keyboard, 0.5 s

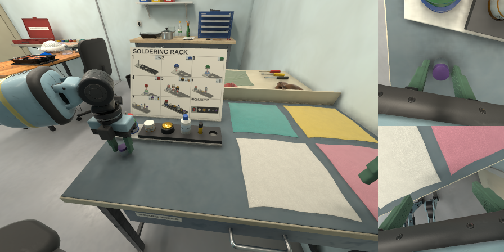R 404 244 134, 0 100 0, 94 0 -34, 110. L -218 341 321, 0 100 0, 99 0 -13, 42. Base. Head 20 38. Camera 1168, 0 61 79, 100 0 0

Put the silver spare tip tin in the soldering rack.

L> x15
